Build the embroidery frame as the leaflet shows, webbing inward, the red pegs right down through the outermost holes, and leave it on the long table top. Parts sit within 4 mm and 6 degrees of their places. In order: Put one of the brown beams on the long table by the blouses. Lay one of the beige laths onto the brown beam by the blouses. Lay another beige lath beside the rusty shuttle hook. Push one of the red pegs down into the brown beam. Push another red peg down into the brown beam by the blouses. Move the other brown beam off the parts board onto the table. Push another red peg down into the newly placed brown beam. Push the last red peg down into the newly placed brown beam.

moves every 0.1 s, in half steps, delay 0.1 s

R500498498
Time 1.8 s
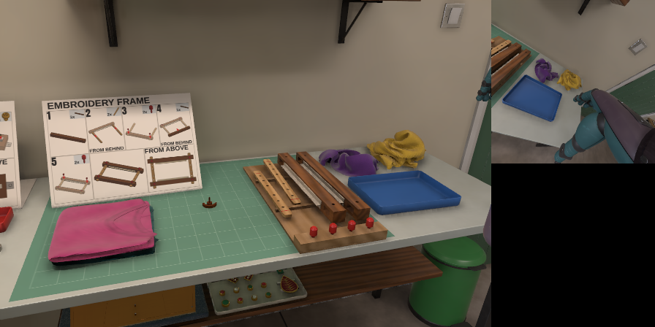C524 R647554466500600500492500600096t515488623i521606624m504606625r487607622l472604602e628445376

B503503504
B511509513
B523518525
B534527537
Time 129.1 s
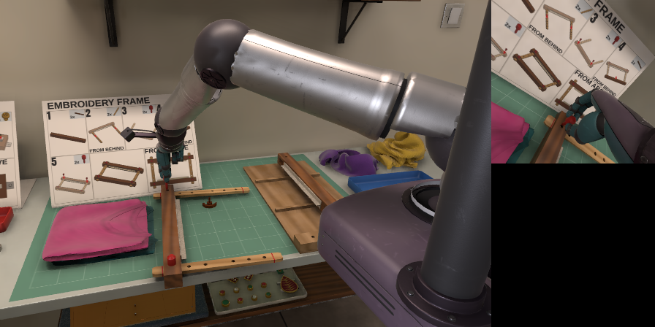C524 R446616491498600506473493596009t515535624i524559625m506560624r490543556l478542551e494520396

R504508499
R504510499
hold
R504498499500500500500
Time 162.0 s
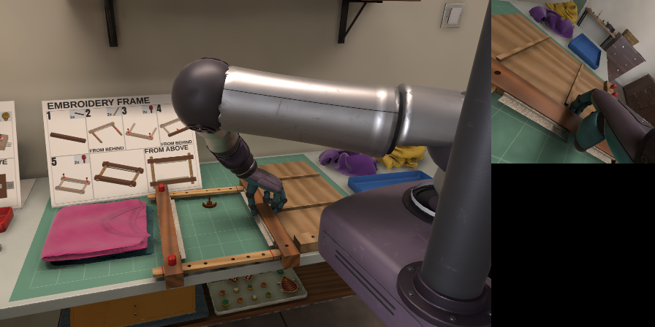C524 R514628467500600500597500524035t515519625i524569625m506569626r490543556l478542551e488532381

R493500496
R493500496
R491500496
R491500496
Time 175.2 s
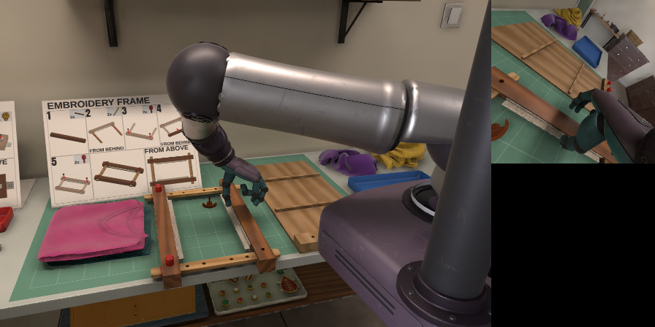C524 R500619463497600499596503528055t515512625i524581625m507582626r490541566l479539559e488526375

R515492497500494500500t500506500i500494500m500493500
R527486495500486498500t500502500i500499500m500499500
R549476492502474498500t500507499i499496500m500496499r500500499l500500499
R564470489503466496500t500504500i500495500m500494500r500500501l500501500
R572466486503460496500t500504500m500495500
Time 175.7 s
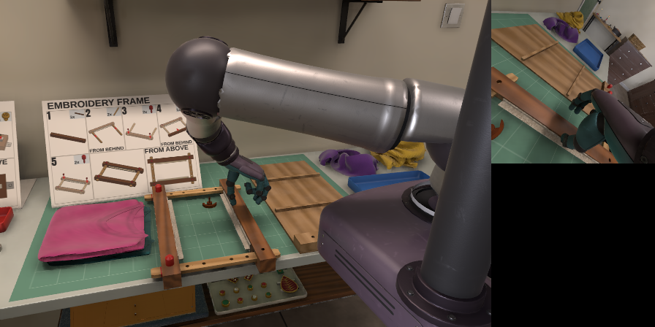C524 R503618463497600499594503534048t515516624i524578625m507579626r490541566l479539559e488524373

R574464487503458496500t500503500i500495500m500495500r500500501l500500501
R574468487503456496500t500504500i500496500m500496500
R575474485503456496500t500502500i500499500m500498500
R571480482502456498500t500508499i500495499m500495499r500500498l500500498
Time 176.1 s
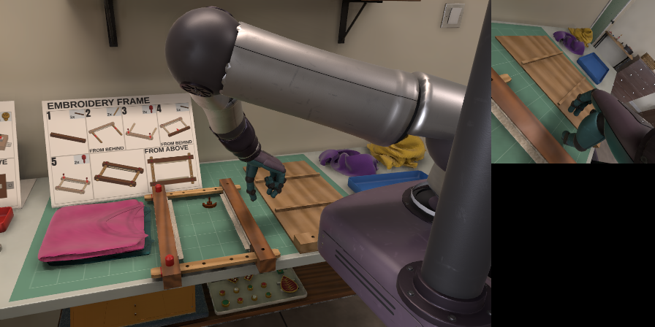C524 R514613461499600500584501554037t515521624i524572625m507572625r490540566l478539560e490515368

R567486481500456498500t500502500i500498500m500498500r500500499l501500500
R563492480500456498500t500508498i499495499m500495498r500500498l501500498
R561496480500456498500t500498500i500502500m500502500r500500501l500500501
R562498478500456500500i500502500
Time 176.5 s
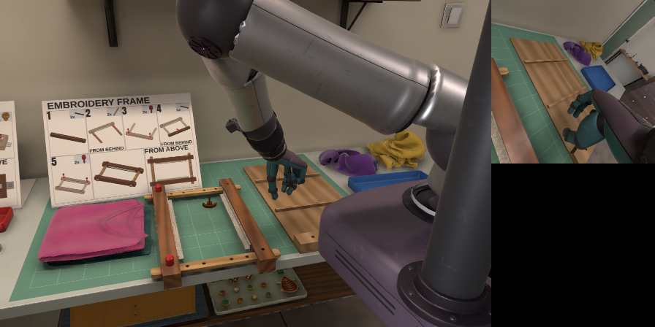C524 R525610459500600500568500573028t515526624i524568625m507568625r490540565l479539559e494504368

R562500476500458500500m500503501l500500501
R563498474500458500500
R563498474502456500500
R562496476502456500500
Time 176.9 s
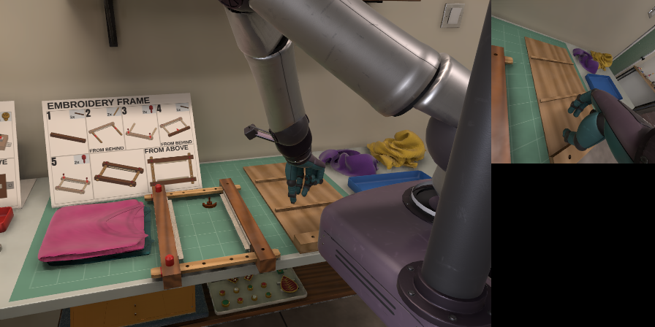C524 R534610455500600500548500588032t515524624i524570625m507570625r490540566l479539560e503491377

R562498478502456500500
R561498480500456500500
R561498480500456502500
R561498480500456502500
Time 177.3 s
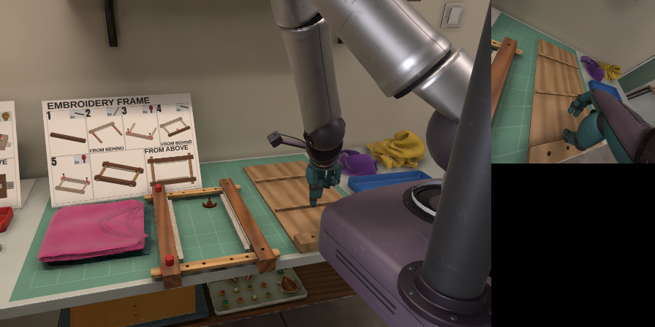C524 R544610452501600501525499597032t515524624i524570625m507570625r490540566l479539560e515480392

R559498480500456502500
R559502480500456502500
R559508480500456502500
R559522480500458502500
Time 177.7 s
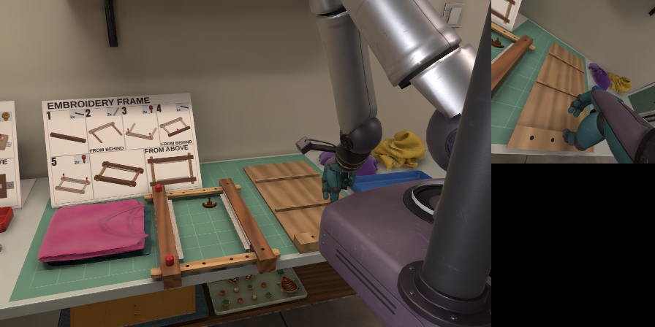C524 R554610449500600501501499600032t515524624i524570625m507570625r490540566l479539560e528477406

R555534481500462502500
R546538483500468502500
R539536488500476502500
R526526493
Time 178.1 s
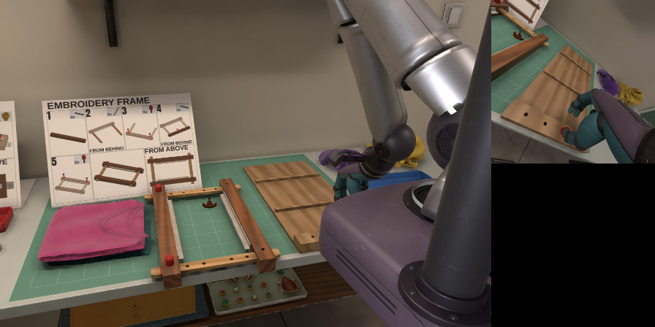C524 R562614446500600501479499598032t515524624i524570625m507570625r490540566l479539560e537483420

R515514495
hold
hold
hold
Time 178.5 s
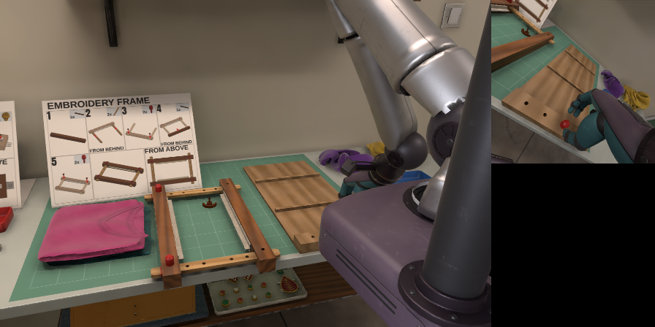C524 R565618445499600500473499596032t515524624i524570625m507570625r490540566l479539560e539487426

R502502498
R502506498
R502510498
R504512501
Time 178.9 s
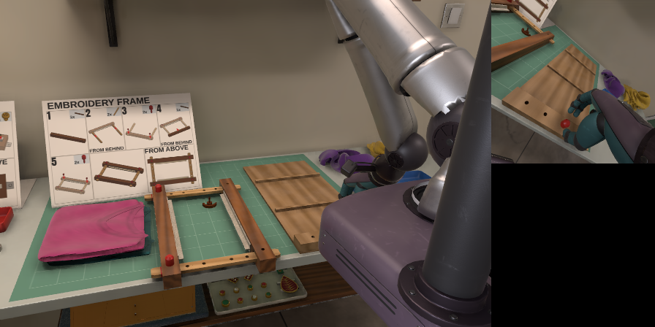C524 R565618445499600500473500596032t515524624i524570625m507570625r490540566l479539560e539488427

R504514501
R502516498
R502516498
R502516500
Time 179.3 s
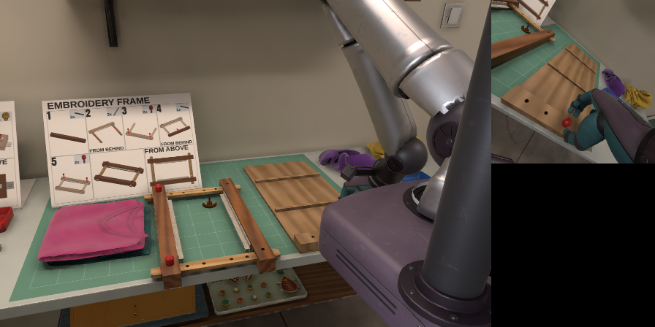C524 R566621445499600500473500596032t515524624i524570625m507570625r490540566l479539560e539491429

R502514500
R502512498
hold
R502504498
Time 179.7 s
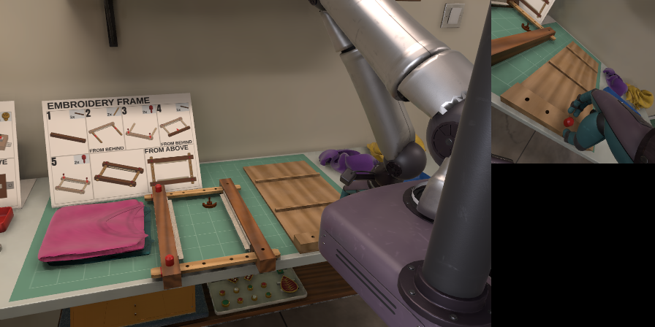C524 R566623445499600500473500596032t515524624i524570625m507570625r490540566l479539560e538494431

hold
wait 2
Rt500504500i500496500m500495500
hold
Ri500496500m500495500
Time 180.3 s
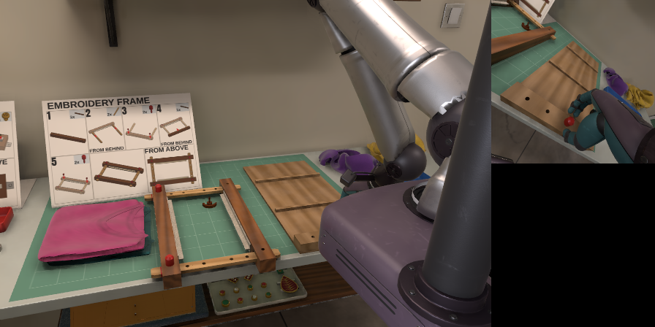C524 R566623445499600500473500596031t515524624i524570625m507570625r490540566l479539560e538495431

Rt500503500i500496500m500495500
Ri500496500m500495500
Rt499503500i500496500m500495500
Ri500496500m500495500
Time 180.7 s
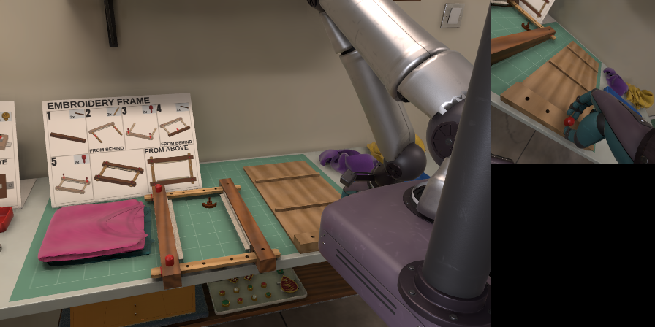C524 R566623445499600500473500596020t516528624i524564625m507563625r490540566l479539560e538495431

Rt500503500i500496500m500495500
Rt500503500i500496500m500495500
Rt500503500i500495500m500495500
Rt501500500i500499500m500499500
